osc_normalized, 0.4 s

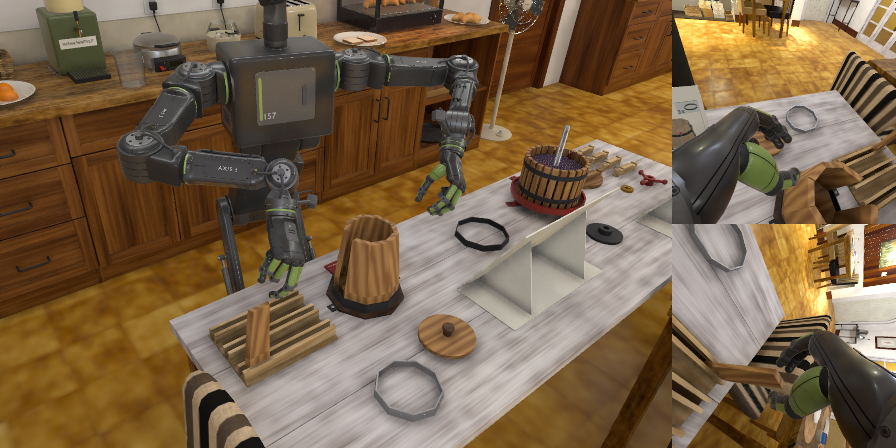R 564 -203 977, 5 -55 -83, 95 27 -13, 34, tips 15 22 124, 23 71 125, 6 71 125, -10 40 66, -21 39 60. L 476 221 1031, 2 -70 -71, -98 -13 11, 35, tips 15 -22 124, 24 -72 125, 6 -71 125, -10 -40 66, -21 -39 60. Base. Camera 1362 -444 1679, -75 36 -55, 41 91 4

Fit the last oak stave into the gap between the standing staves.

[0.111, -0.155, -0.011, 0.020, -0.005, -0.068, 0.30, 0.000, 0.000, 0.000, 0.000, 0.000, 0.000, 0.000, 0.000, 0.000, 0.000, 0.000, 0.000, 0.000, 0.000, 0.000, 0.000, 0.000, 0.000, 0.000, 0.000, 0.000, 0.29, 0.000, 0.000, 0.000, 0.000, 0.000, 0.000, 0.000, 0.000, 0.000, 0.000, 0.000, 0.000, 0.000, 0.000, 0.000, 0.000, 0.000, 0.000]
